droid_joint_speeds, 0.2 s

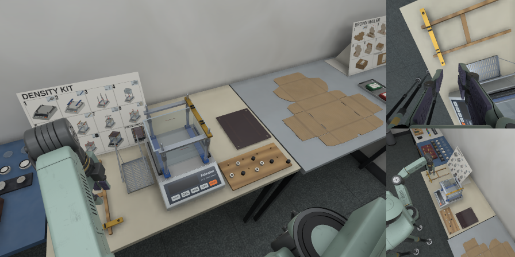R joints -81 111 80 85 70 101 -64, 663 312 992, 0 0 -100, 83 -56 0, 30. Torso joints 607. Base. Camera 325 251 1542, 50 -41 -76, -62 -79 1

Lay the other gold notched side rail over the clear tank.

[-0.11, -0.19, 0.29, -0.28, 0.19, -0.19, -0.19, 0.75, 0.000, 0.000, 0.000, 0.00]
